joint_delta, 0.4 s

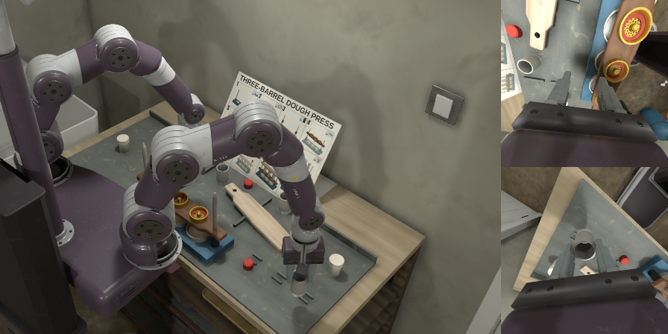R joints 43 24 34 102 -1 20 -84, 315 -428 133, 1 -1 -100, -66 75 -1, 40. L joints -27 20 39 88 1 33 112, 402 9 164, 0 0 -100, -100 8 0, 50. Torso joints 774. Base. Camera -467 -836 1226, 61 45 -65, 62 -78 4

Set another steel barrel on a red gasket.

R405450500545498510421496 L555624433360494581528500
